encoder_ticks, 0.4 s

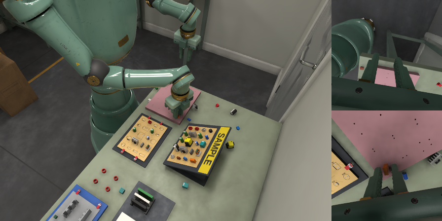R joints 24 -7 -33 68 41 -109 88, 413 -31 838, 0 0 -100, 34 94 0, 19. L joints 0 28 -21 119 73 -131 -11, 301 240 907, 0 0 -100, 100 0 0, 30. Torso joints 472. Base. Camera 650 -555 1585, -30 54 -79, 86 51 1
2320,1966,1673,2821,2517,806,3048,19,2045,2361,1811,3399,2882,555,1919,30,472,0,0,2048

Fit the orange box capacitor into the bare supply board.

2322,1968,1667,2803,2510,829,3039,19,2045,2361,1811,3399,2882,555,1919,30,472,0,0,2048
